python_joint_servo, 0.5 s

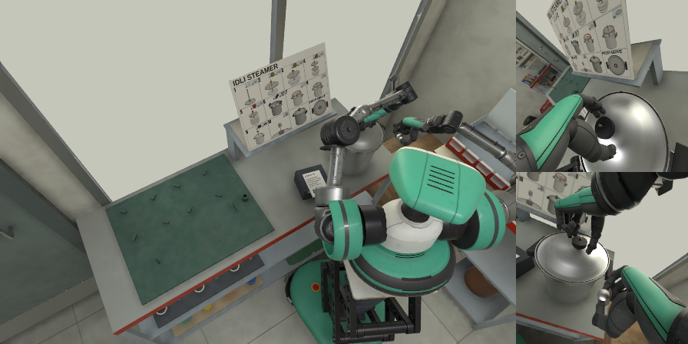R joints 78 69 -56 127 81 -68 42, 453 -147 206, -9 24 -97, 94 34 0, 8, tips 18 30 107, 18 62 108, 6 45 63, -10 43 56, -22 42 51. L joints 124 -4 -110 64 101 -113 143, 518 -7 230, 2 -1 -100, -10 -99 1, 60, tips 15 -9 125, 24 -85 126, 7 -84 125, -10 -40 66, -21 -39 60. Torso joints 231. Base. Camera -326 471 1252, 54 -4 -84, -7 -100 0
right.servo_j([1.357, 1.212, -0.984, 2.212, 1.422, -1.185, 0.725])
right.gripper.move(0.008)
right.move_thumb(0.018, 0.030, 0.107)
right.move_index(0.018, 0.062, 0.108)
right.move_middle(0.006, 0.045, 0.063)
right.move_ring(-0.010, 0.043, 0.056)
right.move_little(-0.022, 0.042, 0.051)
left.servo_j([2.169, -0.078, -1.917, 1.120, 1.767, -1.977, 2.498])
left.gripper.move(0.060)
left.move_thumb(0.015, -0.009, 0.125)
left.move_index(0.024, -0.085, 0.126)
left.move_middle(0.007, -0.084, 0.125)
left.move_ring(-0.010, -0.040, 0.066)
left.move_little(-0.021, -0.039, 0.060)
torso.move(0.231)
base.move(0.000, 0.000, 0.000)

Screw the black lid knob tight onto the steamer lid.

right.servo_j([1.357, 1.212, -0.984, 2.210, 1.424, -1.185, 0.723])
right.gripper.move(0.000)
right.move_thumb(0.018, 0.034, 0.105)
right.move_index(0.019, 0.057, 0.105)
right.move_middle(0.006, 0.044, 0.063)
right.move_ring(-0.010, 0.043, 0.055)
right.move_little(-0.022, 0.042, 0.052)
left.servo_j([2.148, -0.105, -1.915, 1.057, 1.786, -2.018, 2.540])
left.move_thumb(0.015, -0.010, 0.125)
left.move_index(0.023, -0.085, 0.126)
